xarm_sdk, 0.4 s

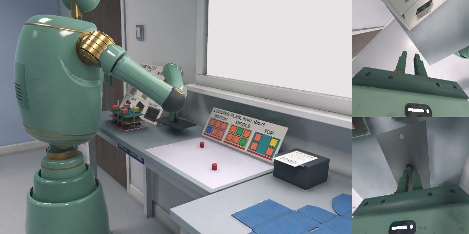R 463 -164 65, 4 2 -100, 100 5 4, 11. L 402 401 156, 1 0 -100, -77 -64 -1, 20. Base. Camera -352 -1349 441, 55 79 -25, 82 -57 0
right.set_servo_cartesian([463.0, -163.8, 65.3, 177.9, -0.8, 93.1])
right.set_gripper_position(86)
left.set_servo_cartesian([402.5, 400.8, 156.0, -179.6, -0.5, -50.0])
left.set_gripper_position(156)
base.move(0.0, 0.0, 0.0)

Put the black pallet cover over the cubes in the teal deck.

right.set_servo_cartesian([453.9, -175.5, 81.1, 170.6, -1.3, 108.0])
right.set_gripper_position(0)
left.set_servo_cartesian([402.5, 400.6, 156.0, -179.6, -0.5, -50.0])
base.move(0.1, 0.0, 0.0)
